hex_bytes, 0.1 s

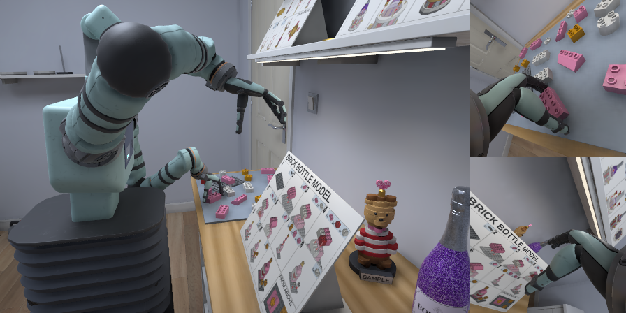R 55 121 642, 21 95 -23, 97 -23 -7, 81, tips 13 -10 103, 18 89 104, 3 89 105. L -92 479 1050, 0 100 0, -67 0 -74, 78, tips 12 6 104, 18 -84 105, 3 -85 105. Base. Camera 504, 0 29 96, 100 2 0

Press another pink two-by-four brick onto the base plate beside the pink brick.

7FC80180280080080000080080080080080080080080080080080080080080080008A800800800800800800800800800800800800
